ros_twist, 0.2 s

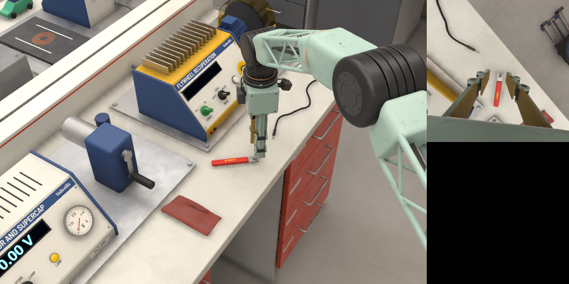R 881 -574 60, 0 0 -100, -64 76 0, 51. Camera 354 375 1130, 42 -58 -70, -83 -56 -3

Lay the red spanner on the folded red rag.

twist: {linear: {x: 0.025, y: 0.013, z: -0.078}, angular: {x: 0.00, y: -0.01, z: 0.04}}
gripper: {position: 0.051}
